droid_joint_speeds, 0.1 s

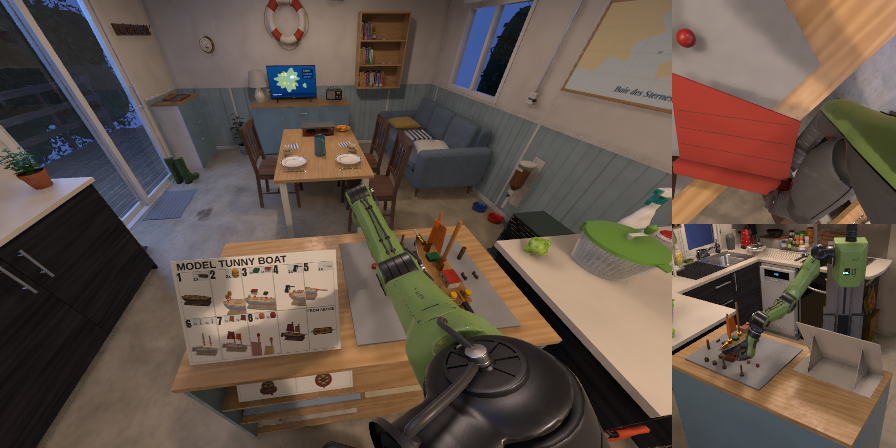R joints 44 30 56 -76 -87, 603 -561 146, 2 -89 -45, 49 40 -77, 5, tips 16 32 124, 16 60 125, 7 45 63, -10 43 56. Torso joints 838. Base. Head -34 40. Camera 120 -48 703, 63 -43 -64, -56 -83 0

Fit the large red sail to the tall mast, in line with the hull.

[-0.16, 0.03, 0.30, 0.01, 0.27, 1.00, 0.000, 0.000, 0.000, 0.000, 0.000, 0.000, 0.000, 0.000, 0.000, 0.000, 0.000, 0.000, 0.000, 0.000, 0.000, 0.00, 0.00, 0.00]
